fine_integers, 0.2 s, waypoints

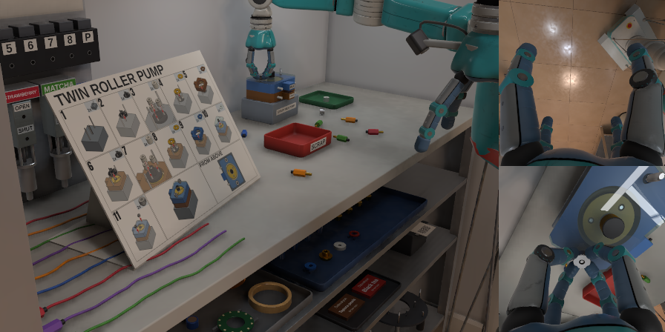R 478 -664 134, 0 0 -100, -57 82 0, 15, tips 0 -15 121, 15 0 121, 0 14 121, -13 0 121. L 418 280 265, 0 0 -100, 0 -100 0, 126, tips 0 73 123, 73 0 123, 0 -73 123, -73 0 123. Base. Camera 808 845 484, -18 -91 -37, -98 19 1
47775,-66361,13370,9341,-29938,17,1467,0,-1453,12149,1458,0,12120,0,1353,12125,-1338,0,12139,41839,27989,26536,31410,16,-26,12610,0,7273,12311,7280,0,12308,0,-7277,12309,-7280,0,12308,0,0,0

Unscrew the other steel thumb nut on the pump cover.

47735,-66399,13370,13415,-28341,22,1754,0,-1653,12149,1658,0,12120,0,1553,12126,-1538,0,12139,41891,27992,26522,31413,-2,-21,12610,0,7273,12311,7280,0,12308,0,-7277,12309,-7280,0,12308,-52,5,-8
